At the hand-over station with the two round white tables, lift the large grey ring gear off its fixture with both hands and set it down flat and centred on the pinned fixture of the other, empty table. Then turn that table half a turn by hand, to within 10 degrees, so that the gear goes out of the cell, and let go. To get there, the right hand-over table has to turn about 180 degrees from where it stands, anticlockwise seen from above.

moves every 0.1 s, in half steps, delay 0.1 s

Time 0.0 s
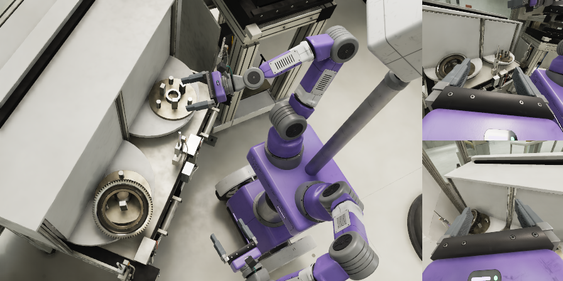C564 R506769420406529484481495598094e629730455 L546806320449510585586504551094e620743290

hold
R500504500 L500504500
R500516500e500516500 L500516500e500516500
R500532500e502534498 L500532500e500534500
R500546500e498544502 L500546500e500544498
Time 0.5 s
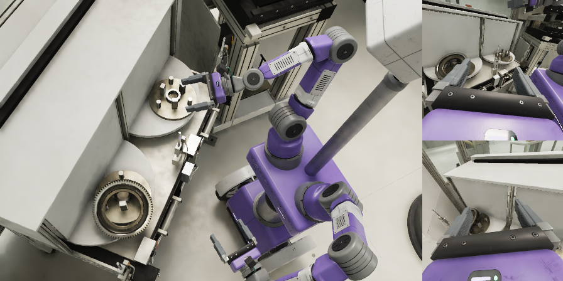C564 R506773420406529484481495598094e629734455 L546811320449510585586504551094e619747290

R500550500e493544509 L500550500e497546496
R500548500e495542507 L500548500e495544497
R500540500e498540500 L500540500e498540500
R500538500e500540500 L500538500e500538500
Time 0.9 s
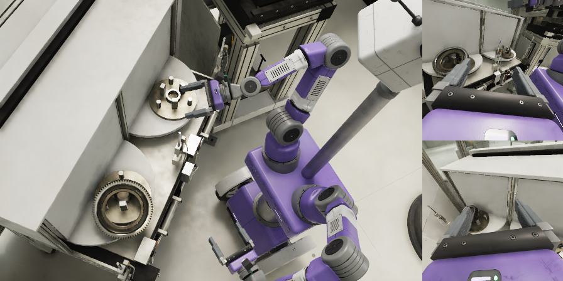C564 R506785420406529484481495598094e628743456 L546822320449510585586504551094e619757289

R500538500e500540500 L500538500e500540500
R500538500e502540498 L500538500e500540500
R500538500e501540496 L500538500e502538502
R500530500e506538489 L500530500e505534503
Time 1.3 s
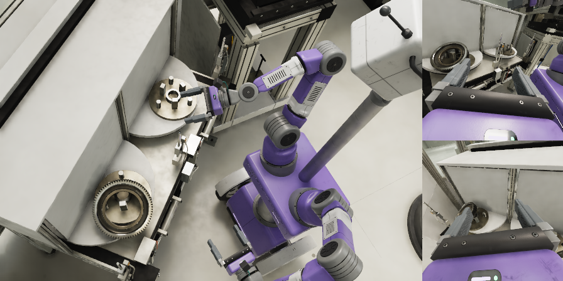C564 R506793420406529484481495598094e628752456 L546831320449510585586504551094e619766289

R500514500e506524489 L500516500e505520505
Re503508495
hold
hold
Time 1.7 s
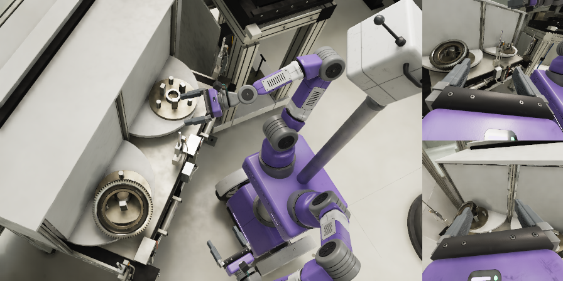C564 R506794420406529484481495598094e629755454 L546831320449510585586504551094e620768290

hold
R487502496500496498500 L493512483501492494495
R472502492499492494494 L481522471500484488489
R459508486500488490500 L454528477501482480500
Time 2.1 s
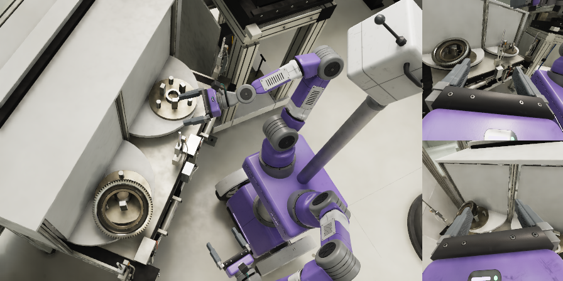C564 R502794419407532480477496597094e626754455 L543835316443513581582498558089e619769289

R453512483500486490490 L425528490501484471485
R448520478500484488500 L409528503503484467500
R445524475502484486497 L407524511503482467496
R447528474501484484500 L409520515503480469500
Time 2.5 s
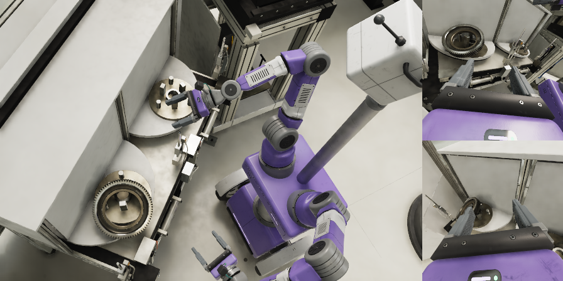C564 R492798415413540470467498594081e611751454 L526840317439524575573480566075e610772292

R449532474501484484496 L412516517503478469496
R451532472502486486500 L418512519503476471500
R454534469504486485495 L424510520504474473497
R456534467503486483500 L432510517504472475500
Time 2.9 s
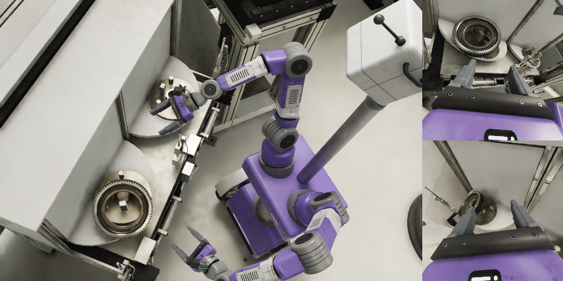C564 R481805409423551462456501590072e594749449 L507843321433536565554464576068e601773298

R458534464501486484494 L440508516502472475500
R469532458501486484500 L450506514502470477500
R480526451502486486500 L456502513505468481500
R491518443498488486500 L461502512505468481500
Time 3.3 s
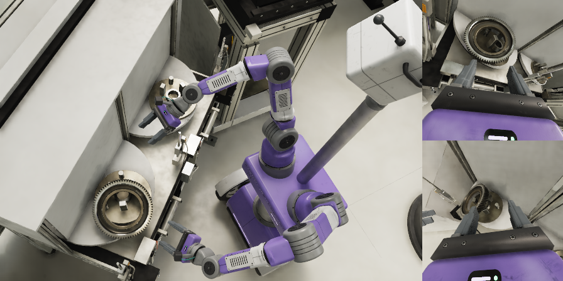C564 R473813398436561454446507584066e580750442 L494844324427548549526453584068e596771305

R498514438496490487500 L465504512505468483503
R487520445500494486500 L469504511506466485500
R472528452502496488500 L473504510506466485500
R461534460504496489500 L477504508506468485494
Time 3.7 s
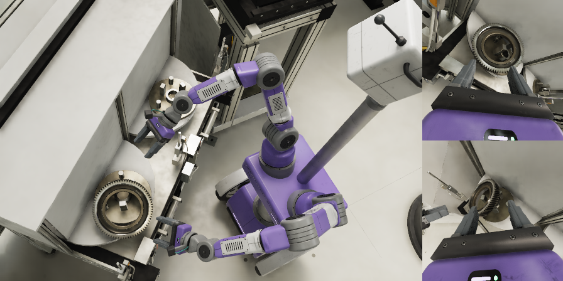C564 R469818386445568451443513581066e571752436 L488845327423555532498448585071e594769311

R458534464504496489500 L479502508508468487500
R458534466504496489500 L481504507508466489500
R456536467505496491500 L483506505508466489500
R454536469507496491500 L485506505511466490500
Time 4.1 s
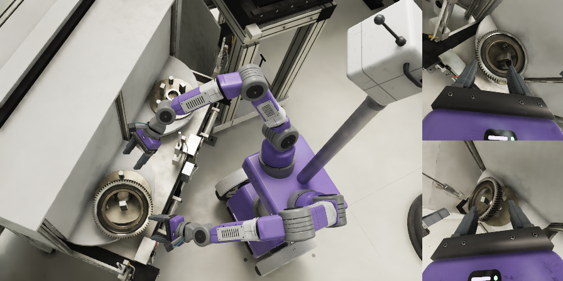C564 R459826378452574452441514580066e558758427 L484846328422561516471443577065e592768317

R455536471507496491500 L487506504511466492500
R457538471507496493500 L490512502513466494500
R455538473507498493500 L490514502513466496500
R455538473507498491500 L489520498516468497500
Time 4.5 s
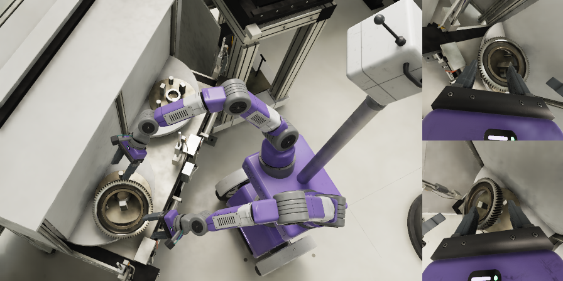C564 R449834372459579455440514579066e546768417 L482849329423564503451438561065e588767331

R457540473507496493500 L489530494518468499500
R459542474505496493500 L489542492521472505500
R462540476505498493500 L487550492524476510500
R470534479505498495500 L482562489525484514500
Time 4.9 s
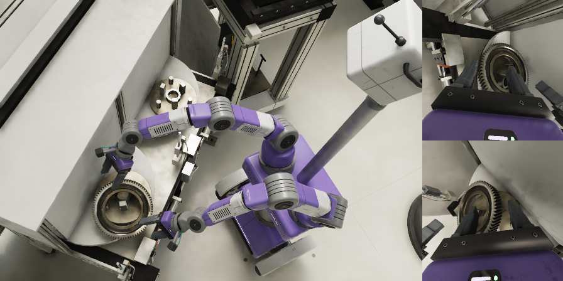C564 R441843366465584458439514578066e535784408 L479859327420560498444427538065e581773343

R479530483 L480566491523490517500
R486522490502500500500 L482552499516496512500
R493514495 L483534509509500507500
R498506498 L489516508
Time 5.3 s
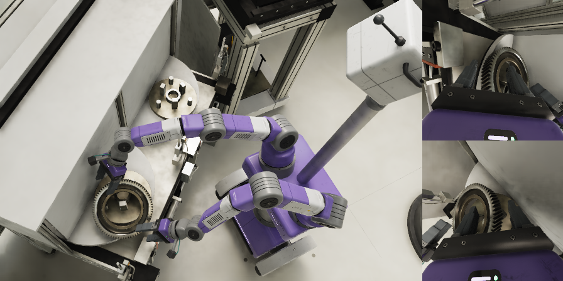C564 R438848365466585459439514578066e531792405 L475869327416554502449419528065e574784345

hold
hold
hold
hold
R501520494500498498500 L487510510500502500500
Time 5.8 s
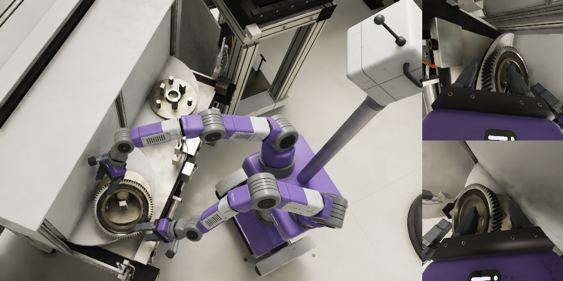C564 R438848364466584459439513578066e531792405 L474869328416554502449419528065e573785345

R502540488500496498500 L475520522
R500546488500496498500 L472524525500502500500
R500536490 L477518520
R500530490 L481516517
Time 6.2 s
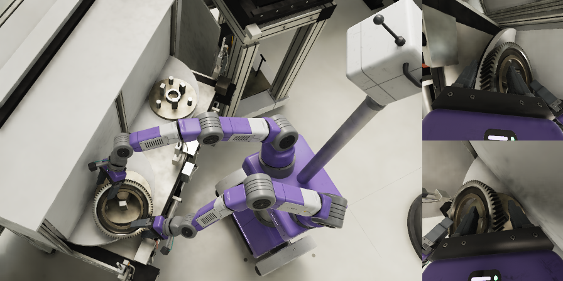C564 R439856362468585458437514576066e530797404 L469874332416554503449419529065e570791346

R501528492 L483514517
R499518496 L489510510
hold
hold
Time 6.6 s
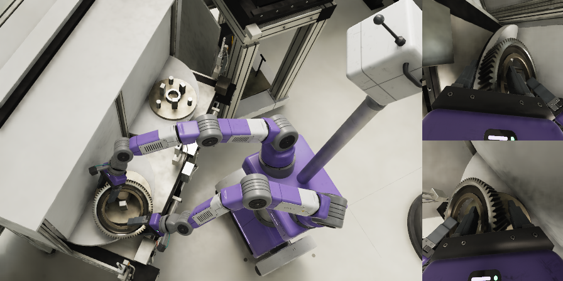C564 R439860361468585458437514576066e529798404 L467876334416554503449419529065e569794347

R500500500500500500460 L500498500500500500460
R500500500500500500460 L498500500500500500460
R500500500500500500460 L500500500500500500460
hold
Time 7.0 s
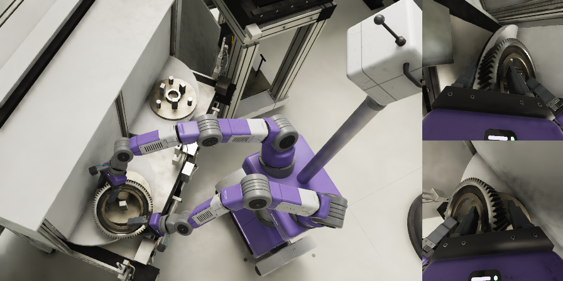C564 R438860361468585458437514576054e529798404 L467876334416554503450419529054e569794347

R500500500500500500460 L500496502500500502460
R502504500502500500490 L498498502500498498490
R502504498502500500490 L498500502501498496490
R502504498502502500490 L498500502503498495490
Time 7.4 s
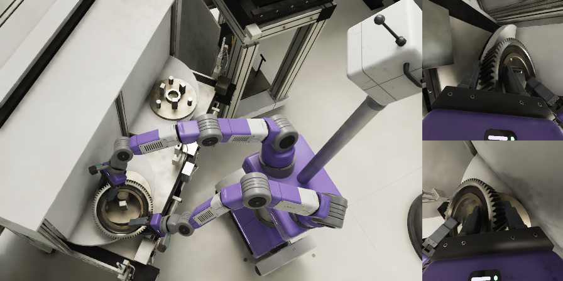C564 R438860361468585457437515576051e529799404 L467876334414551504453418531052e569794349

hold
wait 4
R505506495502502498500 L495496505
R509506492 L493494507503496491500
R511500492 L491486508
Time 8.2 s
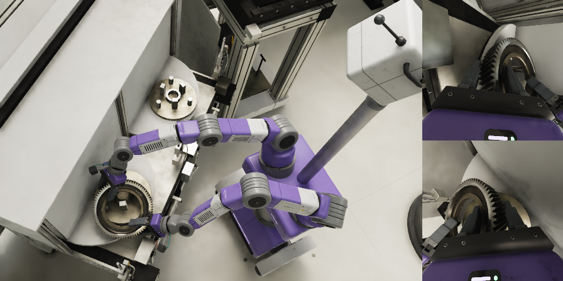C564 R438860361468585457437515576051e529798404 L467876334414551504452418531052e569794348

R511492490 L489476510
R513476492500502500500 L489458510504498497500
R515458493498502500500 L492440511502500500500
R520440501494502503500 L494420515498502502500
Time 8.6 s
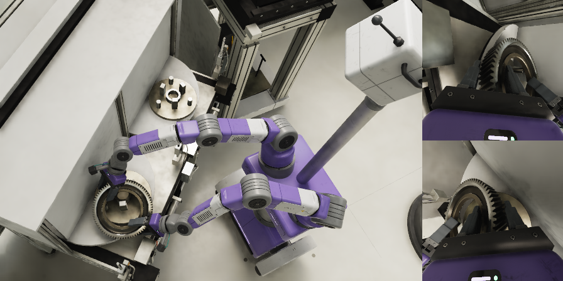C564 R439859361468585459439515578051e530796404 L467875334416555503449420532053e570791347

R527428504491500506500 L497408519497504505500
R534428507489500506500 L499406520495506505500
R535434506487498504500 L499412520493508505500
R531442505488498504500 L498422523495506505500
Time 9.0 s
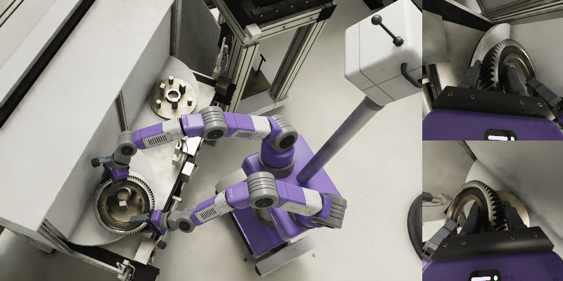C564 R442849365464582456446520582051e535783408 L469863335417555504451423540052e575782346

R529452501492494503500 L498434523499504506500
R523464492494492503500 L495448517501502506500
hold
hold
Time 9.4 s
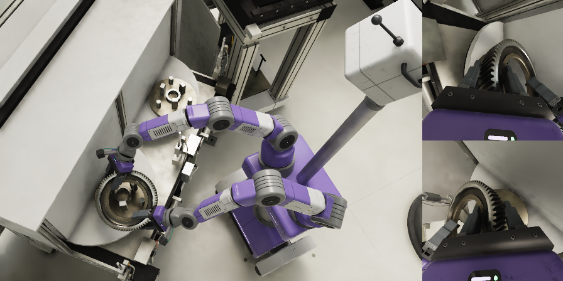C564 R444846367463581455447522582051e538779411 L470859336417555505452423543052e577779346

hold
R516474487 L490460514
R516472489
R516472489496492503500 L490458516
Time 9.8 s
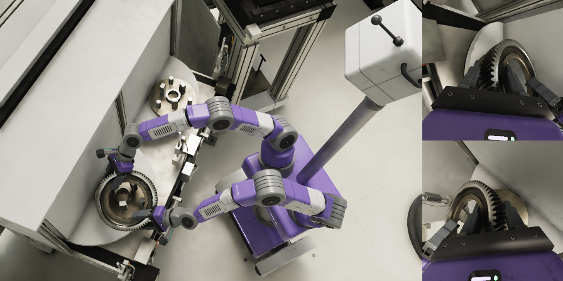C564 R444845367463581455447522582051e538779411 L470859336417555505452424543052e577779346

R518472489 L492458515503500504500
R518470489 L492456515501500504500
R521468491496492503500 L492454515
R521466492 L493452517501502504500
